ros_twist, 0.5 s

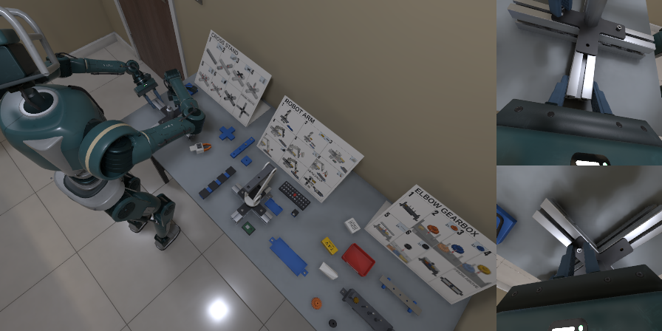R 499 -27 61, -1 0 -100, -67 -75 0, 18. L 470 114 24, -16 -72 -68, -98 22 0, 40. Base. Camera -97 -740 1158, 41 20 -89, 53 -85 5

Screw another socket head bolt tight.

right_twist: {linear: {x: -0.001, y: 0.001, z: 0.000}, angular: {x: 0.02, y: -0.01, z: 0.88}}
right_gripper: {position: 0.018}
left_twist: {linear: {x: 0.000, y: 0.000, z: 0.000}, angular: {x: 0.00, y: 0.00, z: 0.00}}
left_gripper: {position: 0.028}
cmd_vel: {linear: {x: 0.000, y: 0.000}, angular: {z: 0.000}}
